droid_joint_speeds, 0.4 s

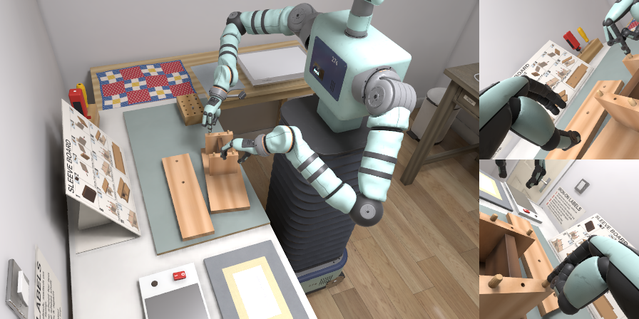R joints 42 64 -66 122 32 -35 64, 421 -117 1001, 20 28 -94, 74 59 33, 0, tips 18 37 68, 14 40 105, 5 36 63. L joints 22 40 -36 131 41 -73 57, 407 81 1042, 26 -25 -93, -83 44 -35, 36, tips 13 -15 105, 18 -64 106, 4 -64 105. Torso joints 372. Base. Camera 721 860 1867, -28 -65 -70, -93 35 5

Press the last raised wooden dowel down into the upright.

[-0.01, -0.03, -0.01, -0.05, -0.02, 0.03, -0.02, 1.00, 0.000, 0.000, 0.000, 0.000, 0.000, 0.000, 0.000, 0.000, 0.000, 0.01, 0.00, 0.00, -0.01, 0.00, 0.00, 0.00, 0.55, 0.000, 0.000, 0.000, 0.000, 0.000, 0.000, 0.000, 0.000, 0.000, 0.000, 0.000, 0.000, 0.000]
